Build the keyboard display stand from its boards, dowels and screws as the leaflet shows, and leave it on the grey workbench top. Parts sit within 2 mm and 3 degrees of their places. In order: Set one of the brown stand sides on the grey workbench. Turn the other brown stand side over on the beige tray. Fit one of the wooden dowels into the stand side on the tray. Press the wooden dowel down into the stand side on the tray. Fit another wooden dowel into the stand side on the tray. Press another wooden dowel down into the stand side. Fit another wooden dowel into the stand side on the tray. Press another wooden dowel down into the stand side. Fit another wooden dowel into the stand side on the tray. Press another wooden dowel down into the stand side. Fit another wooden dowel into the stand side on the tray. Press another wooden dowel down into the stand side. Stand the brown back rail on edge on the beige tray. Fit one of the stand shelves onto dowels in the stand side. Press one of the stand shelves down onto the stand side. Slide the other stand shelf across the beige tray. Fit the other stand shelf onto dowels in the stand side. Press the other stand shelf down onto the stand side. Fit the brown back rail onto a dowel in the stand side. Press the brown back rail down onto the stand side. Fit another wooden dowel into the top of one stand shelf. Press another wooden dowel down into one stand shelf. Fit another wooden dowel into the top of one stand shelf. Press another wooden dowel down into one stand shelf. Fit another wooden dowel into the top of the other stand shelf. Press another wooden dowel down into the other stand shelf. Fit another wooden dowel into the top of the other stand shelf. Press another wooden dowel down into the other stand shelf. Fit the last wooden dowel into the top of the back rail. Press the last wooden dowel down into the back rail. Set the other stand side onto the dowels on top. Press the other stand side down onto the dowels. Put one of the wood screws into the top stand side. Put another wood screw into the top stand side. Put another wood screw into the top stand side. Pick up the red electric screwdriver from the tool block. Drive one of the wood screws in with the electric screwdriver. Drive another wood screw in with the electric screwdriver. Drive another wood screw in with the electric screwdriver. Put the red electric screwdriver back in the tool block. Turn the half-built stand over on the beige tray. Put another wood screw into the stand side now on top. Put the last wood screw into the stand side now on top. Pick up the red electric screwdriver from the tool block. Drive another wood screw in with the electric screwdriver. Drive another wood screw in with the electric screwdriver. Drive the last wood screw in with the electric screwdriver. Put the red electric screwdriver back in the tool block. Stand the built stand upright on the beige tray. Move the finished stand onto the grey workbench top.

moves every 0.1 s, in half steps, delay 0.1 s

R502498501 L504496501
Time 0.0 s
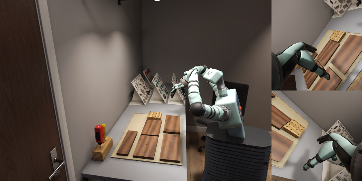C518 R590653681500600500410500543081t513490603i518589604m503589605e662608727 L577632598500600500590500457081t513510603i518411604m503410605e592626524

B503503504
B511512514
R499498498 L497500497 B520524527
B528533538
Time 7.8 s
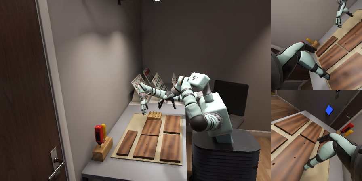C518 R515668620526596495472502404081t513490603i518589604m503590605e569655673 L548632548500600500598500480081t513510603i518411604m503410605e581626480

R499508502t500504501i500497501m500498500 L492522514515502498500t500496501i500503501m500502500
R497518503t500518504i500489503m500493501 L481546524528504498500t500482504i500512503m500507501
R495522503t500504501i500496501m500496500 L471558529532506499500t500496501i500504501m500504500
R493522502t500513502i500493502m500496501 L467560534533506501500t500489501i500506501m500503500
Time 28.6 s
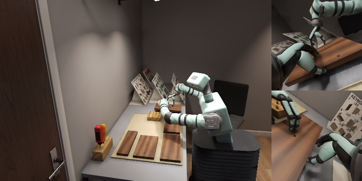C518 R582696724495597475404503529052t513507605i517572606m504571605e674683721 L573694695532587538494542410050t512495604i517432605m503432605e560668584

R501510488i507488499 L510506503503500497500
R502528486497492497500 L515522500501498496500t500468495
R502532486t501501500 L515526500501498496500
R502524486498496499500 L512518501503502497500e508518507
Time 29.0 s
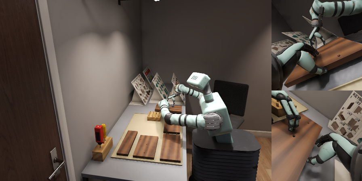C518 R582701724497597475404505529051t513507604i519571605m504571605e674685720 L574698694533587538495542409051t513496604i517432605m503432605e560671583

R502516486498496499500i505490499 L510512503505502497500t499469495e508512509
R501512488t501501500 L505508504e508508509
R499506487t501502500 L505504504
Ri504490499
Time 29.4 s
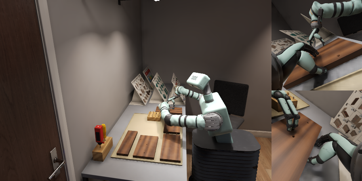C518 R582705723498597475404505529051t512507604i519570605m504571605e674687719 L575702694534586538495542410051t513495604i517432605m503432605e560672583

hold
Rt502501500 Lt498469495
R501496488
R502496492i504491500 L504494499
R504496501 L502496492
R505496506 L501496488
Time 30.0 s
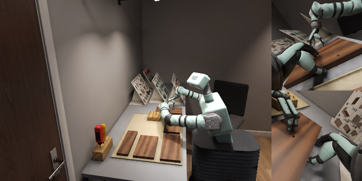C518 R582705724498597475404505529049t512508604i519570605m504571605e674687719 L575702693534586538495542409049t512493604i517432605m503432605e560672583

R506496508i503493499 L500494485
R504488507t499500500i502495499 L500486485t500481496
R503476505i502498500 L501474488t501488497
R503458505i501502500e488482511 L501458490t502497499
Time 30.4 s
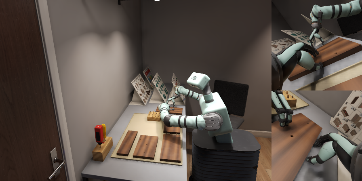C518 R583705726498597474404505528046t514508604i521563605m504571605e674686719 L575702691534585539495543410028t510472602i517432605m503432605e558672580

R502444507i499505501e487472515 L500444492t502513503
R501456502i497507500 L498454493t501519504
R501480498i496506500 Lt501518503
R500492500 Lt500511501
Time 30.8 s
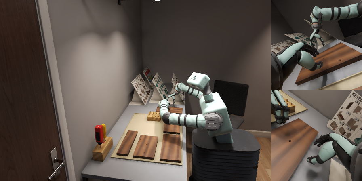C518 R583696727498597474404505527048t513508604i521567606m504571605e673681722 L574692689534585539495543410033t512478603i517432605m503432605e556666578

L502496499t500506500
R502496499
L503496497
R503496497 L504496495
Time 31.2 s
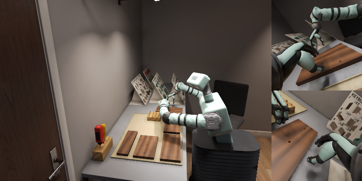C518 R583695728498597474404505527050t513508604i518570605m504571605e673681722 L574692689535585539495543410044t512489604i517432605m503432605e556666578

R502496494 L502496492
hold
hold
hold
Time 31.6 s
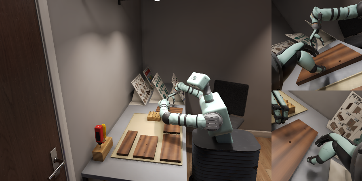C518 R583695727498597474404505527050t513508604i518570605m504571605e673681722 L574692689535585539495543410045t512489604i517432605m503432605e555665578

R503488497e511466505 L505488497e511516505
R505472497e527414508 L507472498499500502500e527534506
R505462497501500502500e525394507 L506462495e543534510
R503466497e515408504 L501468496e547526511
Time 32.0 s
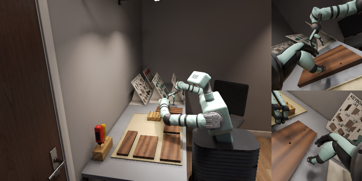C518 R583690727498597474404505527050t513508604i518570605m504571605e678666723 L574687689534586539495543410045t512489604i517432605m503432605e560670578

R501484498500500500500e505438506 Le540528514
R498500499e497472503 L498502499501500498500
Re493496502
hold
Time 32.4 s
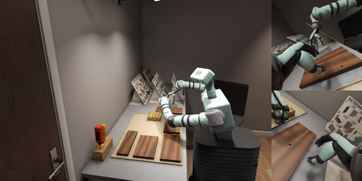C518 R583689727498597474404505527050t513508604i518570605m504571605e679658723 L574686689535585539495543410045t512489604i517432605m503432605e565674580

R503494497500502500500
L506494495
R492492477498496506500 L491496472499498504500
R473488449493488517500m500499500 L469496435500494508500
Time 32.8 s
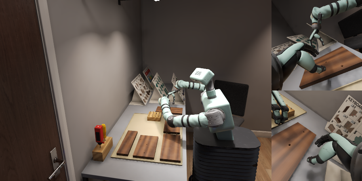C518 R582689725496596473404504526050t513508604i518570605m504571605e678658723 L573686687533586539495543410045t512489604i517432605m503432605e563674578

R460486428489484522500 L457496412500492508500e463524420
R456486423491482522500 L456496406500492508500e468522418
R457486425491482522500 L456496408500492508500
R457486425492482521500i500499500 L457496411499492510500
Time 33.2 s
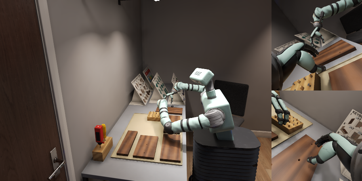C518 R572687709485593466401489513049t513508604i518570605m504570605e674662724 L563686667524588542499543410045t512489604i517432605m503432605e556679558

R457486425493482519500 L458498409499492510500
R455486425493480517500t500501500 L456498408498492508500
R453488424496480515500 L456498408498494508500
R451488425498480514500 L456498408499494510500
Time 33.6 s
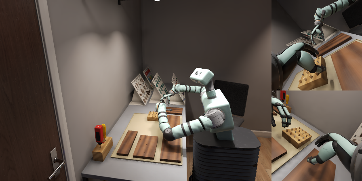C518 R561685693480589460403478500048t513509604i518570605m504570605e664662727 L552686647515589542502543410045t512489604i517432605m503432605e553680539

R453488426501480513500m500499500e433498510 L456498408499492510500
R453490426501482513500e427504506 L456498408497492510500
R453490424503482511500e421516500 L456496408497492510500
R453490424505482510500e414530494 L453496409500492508500
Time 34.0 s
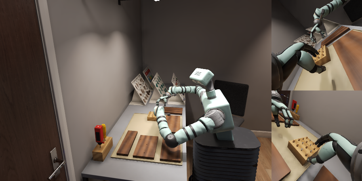C518 R552684679479588457405471487048t513509604i518569605m504569605e653661728 L543687630506590542504542409045t512489604i517432605m503432605e554680525

R451490423505482510500i500499500 L455498410500492508500
R451494423507482510500 L456500408499492510500
R451494423511482512500t500501500 L455496410499492510500
R452496422512482510500 L457498411499492510500
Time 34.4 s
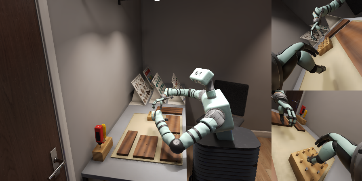C518 R539683660478589460411465470047t513509604i518569605m504569605e629670724 L531687608495590542507543410045t512489604i517432605m503432605e560678504

R454496422512484510500m500499500 L457498411499492510500
R454498422513484512500 L455498410499490510500
R456500421515484513500 L455498410497490510500
R456502421516486515500 L455498410498492508500
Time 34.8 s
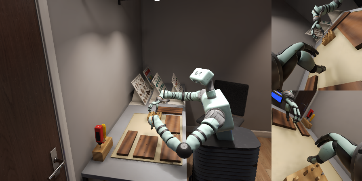C518 R530683645477591466418463457046t513510604i518569605m504569605e615674718 L522687590487590541510543410045t512489604i517432605m503432605e566677494

R456504421516486515500 L457498412500492508500
R458506421516486515500e432522434 L457498412499490510500
R461508420516486517500 L457500412499490510500
R461508420515486519500 L457500412499492510500
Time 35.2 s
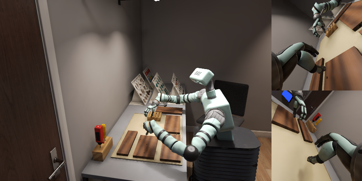C518 R519685626469592475429460442046t513510604i518569605m504568605e596679702 L510687567477589540513543411045t512489604i517432605m503432605e575675483

R463510420515486519500 L457498412499492510500
R465512419513486520500 L456498414497490510500
R466514422512486522500 L456498414497490510500
R468514422512486522500 L456498414499490510500
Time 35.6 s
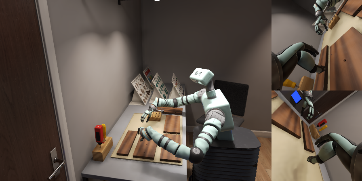C518 R511688610460589480440458432046t513510604i518569605m504568605e588680691 L501687550469587538515544411045t512489604i517432605m503432605e578675481

R477510441510488517500 L470498437500494508500
R491502474 L489496474
L500496500498498501500
hold
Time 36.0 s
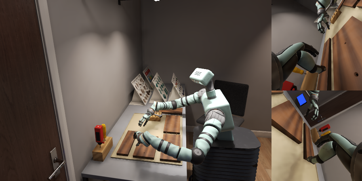C518 R506690600453586482449457426046t513510604i518569605m504568605e583681681 L495687539464586537516545412045t512489604i517432605m503432605e580676480

hold
hold
hold
R501498502 L503496505
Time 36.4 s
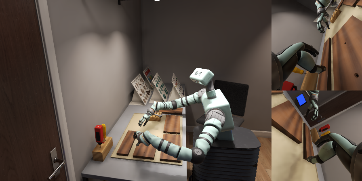C518 R506690600453586482449457426046t513510604i518569605m504568605e583682681 L495688539463586536517544412045t512489604i517432605m503432605e580676480

hold
hold
hold
B500501500
B500510499
